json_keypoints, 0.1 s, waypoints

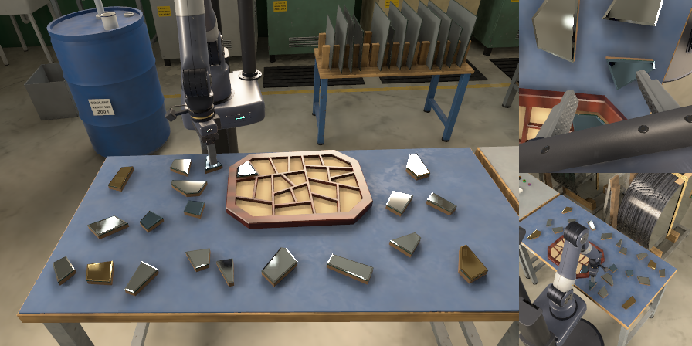R 363 -25 80, 0 0 -100, -96 -26 0, 76. Base. Camera 1283 26 722, -78 8 -63, 14 99 -5
{"arm": {"points": [362.7, -25.3, 200.1, 409.0, -12.4, 80.2, 316.3, -37.7, 80.1]}, "base": [0.0, 0.0, 0.000]}

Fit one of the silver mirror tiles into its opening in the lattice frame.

{"arm": {"points": [335.0, -74.9, 193.2, 381.4, -87.7, 73.3, 288.8, -61.6, 73.2]}}
